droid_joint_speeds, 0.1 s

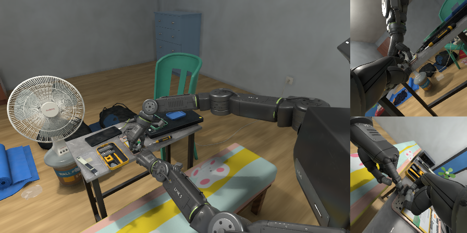R joints 80 38 -86 44 115 -57 -53, 673 -296 4, 0 0 -100, 67 74 0, 0, tips 14 34 90, 16 43 91, 6 37 55, -9 35 49, -18 34 44. L joints 56 -14 -69 45 8 -15 41, 629 -247 -17, 42 -41 -81, -58 56 -59, 0, tips 27 -66 79, 24 -92 102, 5 -34 54, -8 -31 50, -19 -32 46. Torso joints 428. Camera 416 414 602, 11 -86 -50, -99 -12 0

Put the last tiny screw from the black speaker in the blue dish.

[0.02, 0.08, -0.01, 0.14, -0.03, 0.02, 0.08, 1.00, 0.000, 0.000, 0.000, 0.000, 0.000, 0.000, 0.000, 0.000, 0.000, 0.000, 0.000, 0.000, 0.000, 0.000, 0.000, -0.01, 0.01, 0.00, 0.02, -0.01, -0.01, 0.00, 1.00, 0.000, 0.000, 0.000, 0.000, 0.000, 0.000, 0.000, 0.000, 0.000, 0.000, 0.000, 0.000, 0.000, 0.000, 0.000, 0.000]
